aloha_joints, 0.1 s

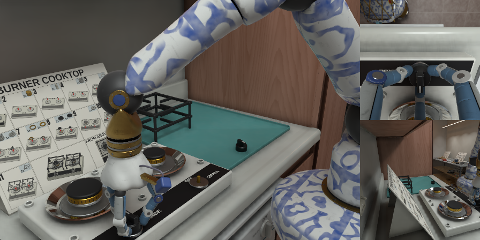R joints -59 34 -10 95 7 52 -13, 366 387 69, 1 0 -100, 50 87 0, 31, tips 0 -22 146, 20 11 146, -22 12 146. Torso joints 582. Base. Camera -45 715 472, 61 -71 -36, -76 -65 -2
[-1.030, 0.588, -0.171, 1.649, 0.113, 0.913, -0.229, 0.22, 0.000, -0.022, 0.146, 0.020, 0.011, 0.146, -0.022, 0.012, 0.146, 0.582, 0.000, 0.000, 0.000]

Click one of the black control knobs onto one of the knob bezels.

[-1.029, 0.587, -0.170, 1.649, 0.114, 0.915, -0.230, 0.11, 0.000, -0.017, 0.144, 0.013, 0.009, 0.144, -0.012, 0.007, 0.142, 0.581, 0.000, 0.000, 0.000]
